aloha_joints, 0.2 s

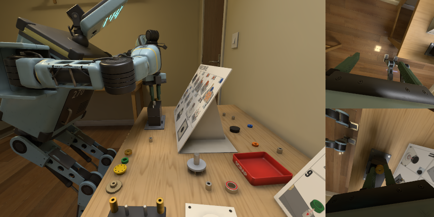R joints 118 13 -77 96 -94 102 -41, 485 -4 112, 1 0 -100, 84 54 1, 23. L joints 135 66 -73 109 105 -114 47, 448 363 248, 0 0 -100, 0 -100 0, 110. Torso joints 306. Base. Camera 570 -757 297, -6 95 -30, 100 5 -5
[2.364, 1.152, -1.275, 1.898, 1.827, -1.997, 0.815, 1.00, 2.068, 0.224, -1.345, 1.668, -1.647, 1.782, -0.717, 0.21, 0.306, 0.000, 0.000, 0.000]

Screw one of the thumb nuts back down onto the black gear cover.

[2.364, 1.152, -1.275, 1.899, 1.827, -1.997, 0.815, 1.00, 2.067, 0.223, -1.344, 1.668, -1.648, 1.783, -0.700, 0.17, 0.306, 0.000, 0.000, -0.001]
